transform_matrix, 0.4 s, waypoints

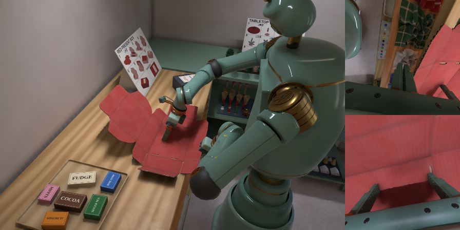R 484 -41 817, 29 -1 -96, -2 -100 0, 109. L 303 93 795, 44 -9 -90, 90 4 43, 3. Base. Camera 255 945 1597, 17 -81 -56, -97 -25 5
right matrix: 0.956 -0.015 0.293 0.484 -0.014 -1.000 -0.006 -0.041 0.293 0.001 -0.956 0.817; gripper: 0.109
left matrix: 0.000 0.900 0.435 0.303 0.995 0.045 -0.093 0.093 -0.103 0.433 -0.896 0.795; gripper: 0.003
base: 0.000 0.000 0.000

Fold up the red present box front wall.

right matrix: 0.960 -0.012 0.281 0.483 -0.007 -1.000 -0.018 -0.042 0.281 0.016 -0.960 0.808; gripper: 0.110
left matrix: -0.003 0.940 0.341 0.325 0.990 0.050 -0.130 0.093 -0.139 0.338 -0.931 0.843; gripper: 0.007
